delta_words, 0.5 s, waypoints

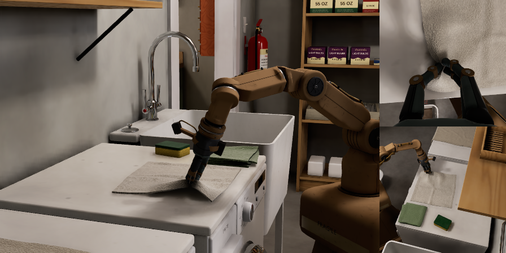R 4 371 1188, -33 92 21, 29 -12 95, 0, tips 0 -8 123, 10 5 124, -10 7 124. Camera 415, 0 20 98, 100 1 0

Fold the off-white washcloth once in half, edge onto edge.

R right 7 up 36 away 28 tipnear 18 ccw 2 tipright 5t500511495i500492496m500492497
